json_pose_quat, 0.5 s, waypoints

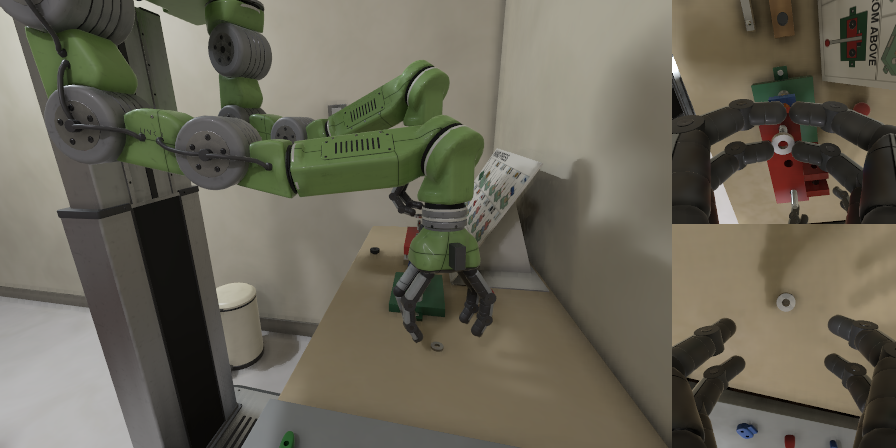R 561 -119 59, 2 -8 -100, 93 37 -1, 73, tips 18 -46 147, 18 44 147, -18 44 147, -18 -44 147. L 518 124 162, 1 9 -100, 99 -15 -1, 1, tips 19 11 128, 18 -6 128, -18 -15 131, -18 14 131. Base. Camera 544 -552 345, -30 91 -28, 95 29 -6
{"right": {"position": [0.561, -0.119, 0.059], "rotation": [0.030, 0.561, 0.827, -0.026], "gripper": 0.073, "thumb": [0.018, -0.046, 0.147], "index": [0.018, 0.044, 0.147], "middle": [-0.018, 0.044, 0.147], "ring": [-0.018, -0.044, 0.147]}, "left": {"position": [0.518, 0.124, 0.162], "rotation": [0.032, -0.757, -0.651, -0.031], "gripper": 0.001, "thumb": [0.019, 0.011, 0.128], "index": [0.018, -0.006, 0.128], "middle": [-0.018, -0.015, 0.131], "ring": [-0.018, 0.014, 0.131]}, "base": [0.000, 0.000, 0.000]}

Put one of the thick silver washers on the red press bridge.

{"right": {"position": [0.561, -0.119, 0.039], "rotation": [0.035, 0.563, 0.825, -0.024], "gripper": 0.080, "thumb": [0.018, -0.048, 0.146], "index": [0.018, 0.048, 0.147], "middle": [-0.018, 0.049, 0.147], "ring": [-0.018, -0.048, 0.147]}, "left": {"position": [0.518, 0.125, 0.161], "rotation": [0.029, -0.758, -0.651, -0.031], "index": [0.018, -0.007, 0.128], "middle": [-0.018, -0.007, 0.127], "ring": [-0.018, 0.007, 0.128]}}
